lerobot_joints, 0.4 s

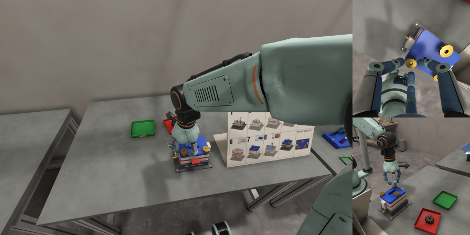R joints -12 -1 119 -3 52 108, 348 75 141, 0 0 -100, -8 -100 0, 31, tips 0 -25 146, 18 12 146, -21 12 147. Torso joints 187. Base. Camera 56 188 619, 69 -19 -70, -27 -96 0
{"j1.pos": -12.3, "j2.pos": -1.1, "j3.pos": 118.8, "j4.pos": -2.9, "j5.pos": 52.1, "j6.pos": 108.5, "grip.pos": 22, "thumb_x.pos": 0.0, "thumb_y.pos": -24.9, "thumb_z.pos": 146.3, "index_x.pos": 18.1, "index_y.pos": 12.4, "index_z.pos": 145.9, "middle_x.pos": -21.2, "middle_y.pos": 11.9, "middle_z.pos": 146.7, "t1.pos": 187.1, "forward.pos": 0.0, "left.pos": 0.0, "turn_left.pos": 0.0}

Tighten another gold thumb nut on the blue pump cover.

{"j1.pos": -12.2, "j2.pos": -1.2, "j3.pos": 118.7, "j4.pos": -2.7, "j5.pos": 52.2, "j6.pos": 54.1, "grip.pos": 24, "thumb_x.pos": 0.0, "thumb_y.pos": -25.3, "thumb_z.pos": 146.3, "index_x.pos": 21.4, "index_y.pos": 12.3, "index_z.pos": 146.0, "middle_x.pos": -21.7, "middle_y.pos": 12.7, "middle_z.pos": 146.7, "t1.pos": 187.1, "forward.pos": 0.0, "left.pos": -0.1, "turn_left.pos": 0.0}
